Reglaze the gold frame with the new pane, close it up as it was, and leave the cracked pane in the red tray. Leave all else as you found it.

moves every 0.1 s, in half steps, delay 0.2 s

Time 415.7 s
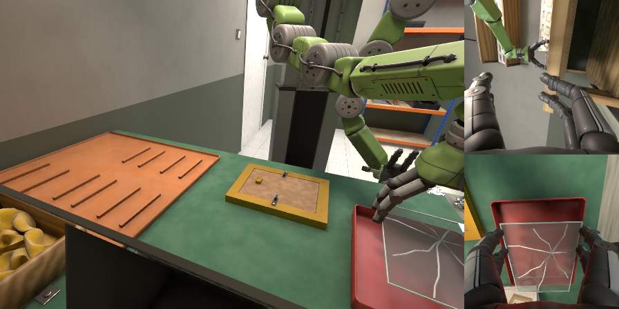C527 R584569321502600505589500454121t518431647i518568647m482568647r482431647e557512390 L625590387453466419483594470073t518504645i518415642m482410639r482502645e613551460

R497538507
R499536504
R497536505
R498530502
R498522502
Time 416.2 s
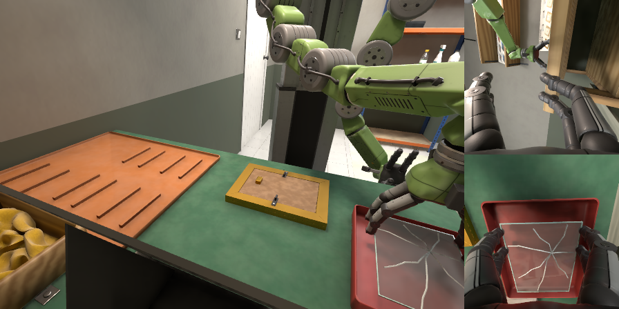C527 R584579322502600505589500455121t518431647i518568647m482568647r482431647e557516391 L625590387453466419483594470073t518504645i518415642m482410639r482502645e613551460

R500512502
R498506502
hold
R498498502
hold
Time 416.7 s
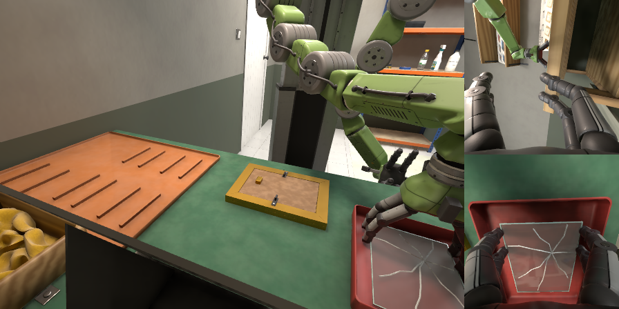C527 R584583322502600505589500455121t518431647i518568647m482568647r482431647e557517391 L625590387453466419483594470073t518504645i518415642m482410639r482502645e613551460

hold
hold
R500498502
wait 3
Rt500511503i500482504m500482504r500519504
Rt500501500i500500501m500500501r500500501
Rt500499500i500501500m500501500r500499500
Rt500498500i500501500m500501500r500499500
Rt500498500i500501500m500501500r500498500
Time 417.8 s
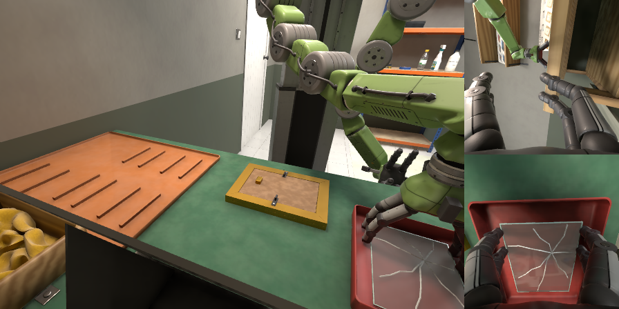C527 R584583322502600505589500455125t518430647i518571647m482570647r482430647e557517391 L625590387453466419483594470073t518504645i518415642m482410639r482502645e613551460

Rt500498500i500502500m500502500r500498500
Rt500498500i500503500m500503500r500497500
Rt500498500
Rt500498499m500501499
Ri500501499m500501499
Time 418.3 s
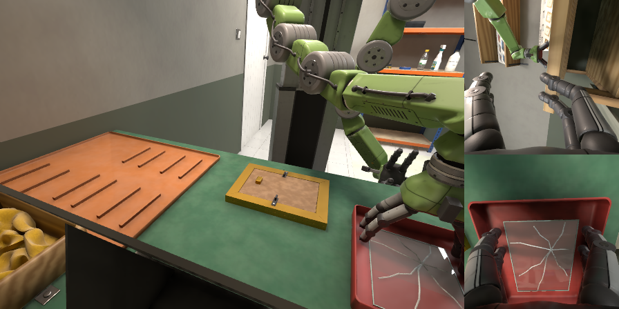C527 R584583322502600505589500455126t518426647i518574647m482574647r482425647e557517391 L625590387453466419483594470073t518504645i518415642m482410639r482502645e613551460

R498486502r500500499
R498464502
R497446507
R495440517498498498500r500499500
R487440534491498495500
R475444560485500494500
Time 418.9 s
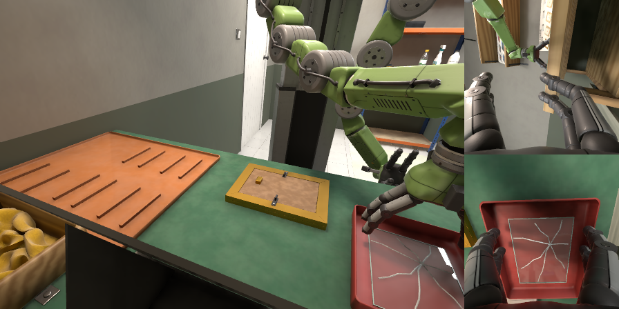C527 R584574322503600504589500455126t518425646i518575646m482575646r482426646e556517393 L625590387453466419483594470073t518504645i518415642m482410639r482502645e613551460

R468446582483500493500
R467448588481500493500
R468450584481500493500
R471452577483500493500
R475460564485500494500
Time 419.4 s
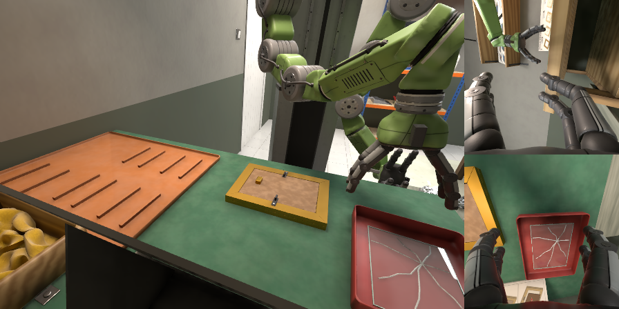C527 R577559340509599487589486457126t518425646i518575646m482575646r482425646e547529417 L625590387452466419483594470073t518504645i518415642m482410639r482502645e613551460

R481472547489500496500
R488484530496500499500
R496494515500500500500
hold
R500500500
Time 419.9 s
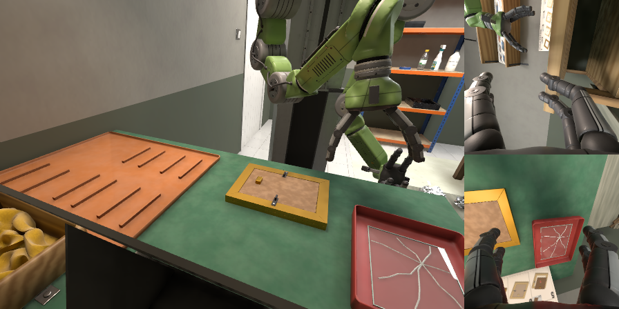C527 R572551352514596476588477459126t518425646i518575646m482575646r482425646e543532429 L625590387452466419483594470073t518504645i518415642m482410639r482502645e614551460

hold
hold
hold
hold
hold
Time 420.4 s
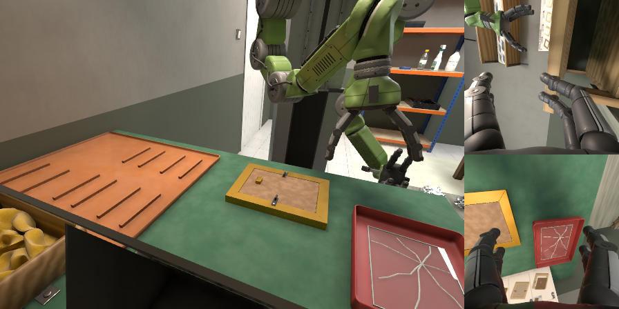C527 R572551352513596476588478459126t518425646i518575646m482575646r482425646e543532429 L625590387453466419483594470073t518504645i518415642m482410639r482502645e614551460

hold
hold
hold
hold
hold
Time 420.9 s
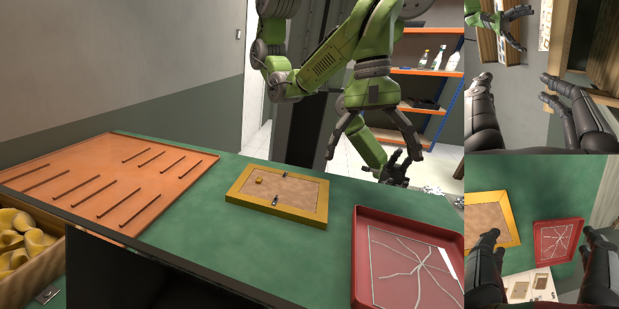C527 R572551352513596476588478459126t518425646i518575646m482575646r482425646e543532429 L625590387453466419483594470073t518504645i518415642m482410639r482502645e614551460

done
